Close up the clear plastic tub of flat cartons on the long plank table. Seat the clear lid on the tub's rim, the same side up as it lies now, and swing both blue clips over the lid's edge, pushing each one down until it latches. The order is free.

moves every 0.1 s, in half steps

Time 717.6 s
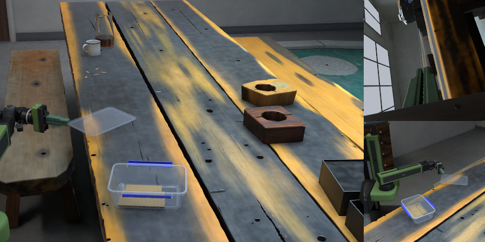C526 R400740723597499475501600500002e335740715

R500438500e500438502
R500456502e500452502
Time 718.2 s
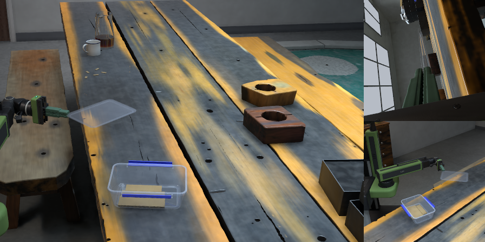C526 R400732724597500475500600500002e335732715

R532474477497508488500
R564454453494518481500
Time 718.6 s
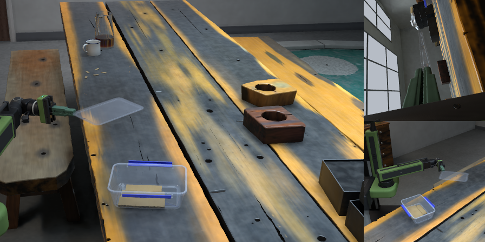C526 R409727717594492467507600498002e343732714

R607484409497530494500
R607492403498530498500
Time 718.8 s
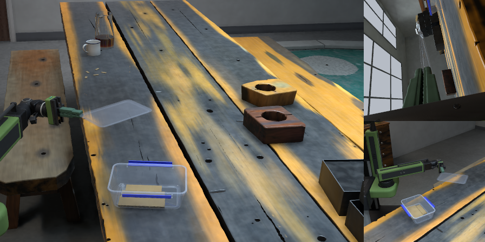C526 R418726709591491459508600496002e351732713

R604498397500532498500
R600498393500532500500
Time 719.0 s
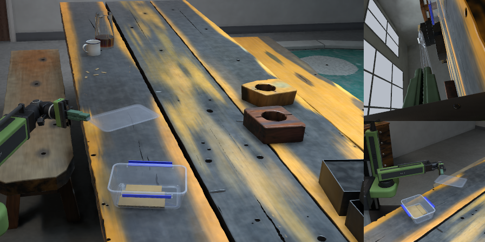C526 R426726701587491452508600495002e360732710

R593498388500532500500
R589500384500532500500
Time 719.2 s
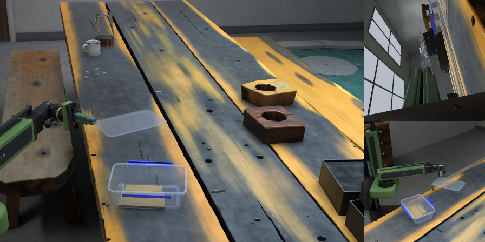C526 R433726693582490444508600494002e369732707

R584500381500532500500
R580500377500534500500
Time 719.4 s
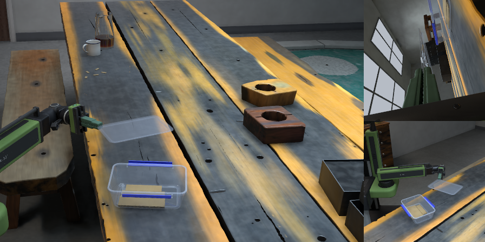C526 R440726683577491437507600494002e377732703

R574500374500534500500
R567498371500534500500
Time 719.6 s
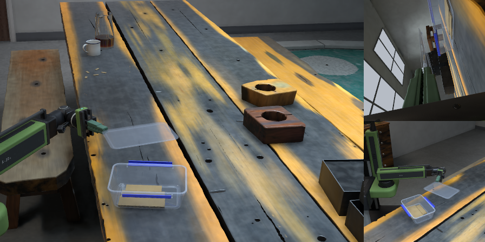C526 R446726674571491430506600493002e386732699

R561498367500534500500
R557500364500534498500
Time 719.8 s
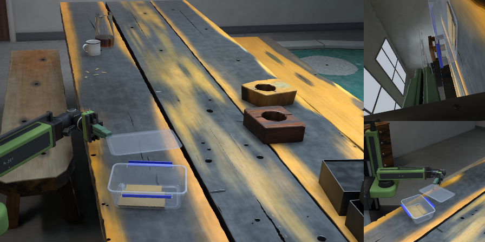C526 R451726663564490424506600492002e394732694

R550500362500534498500
R544500361500534500500
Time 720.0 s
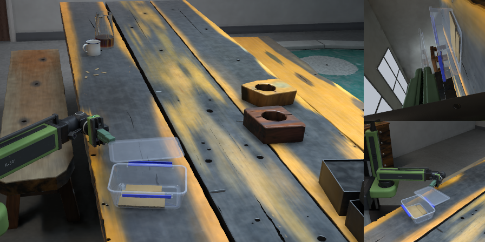C526 R455726652557490418505600492002e401732688

R536500360500536500500
R529500364500534500500
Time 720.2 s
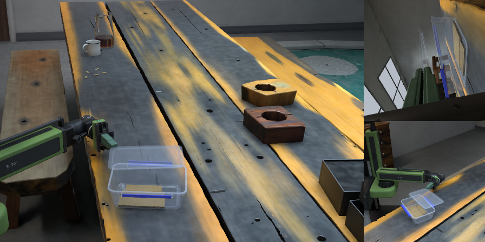C526 R458726641549491413504600492002e408732682

R518500400500526498500
hold
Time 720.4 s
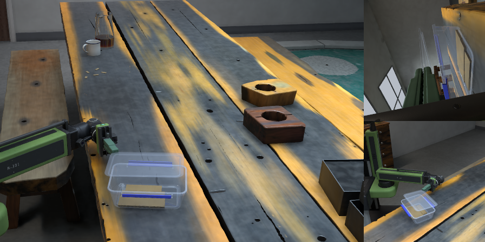C526 R459726633542491410504600491002e413732676

R504500478
hold
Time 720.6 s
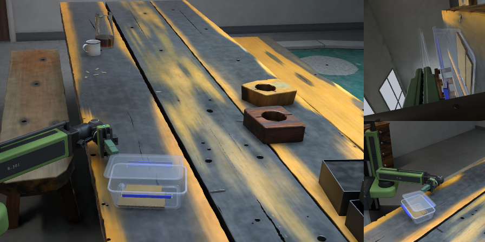C526 R459726632541491409504600492002e415732674

R500500498500500500500
hold
R500500498
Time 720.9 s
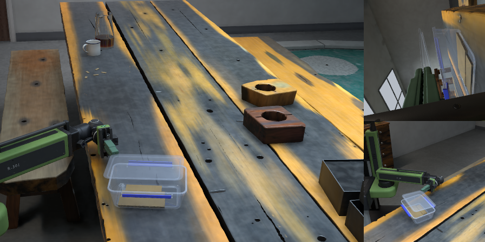C526 R459726631541491409504600492002e415732674

R504512496504500502500
R505524491509500505500
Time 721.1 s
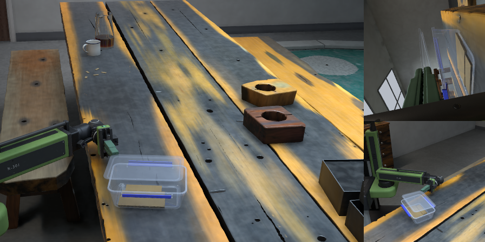C526 R460727631541492409503600493002e415732674

R507528489511500505500
R505522489508500503500
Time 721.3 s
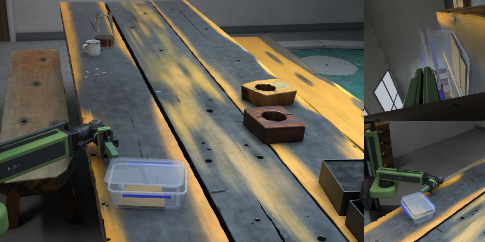C526 R460729630541496409502600496002e415732673

R505512491
R503506494502500502515
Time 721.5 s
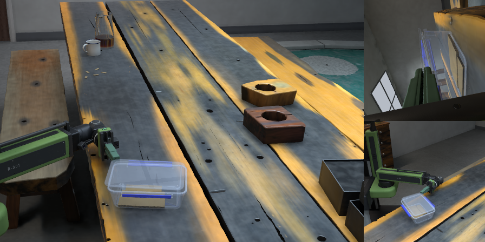C526 R460730629541497409501600497003e416732673

R502502496500500500512
R500500498500500500500
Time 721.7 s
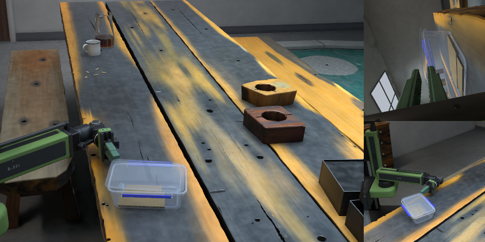C526 R461730629541497409501600497014e416732672

R500500500
R498500502
R495500513
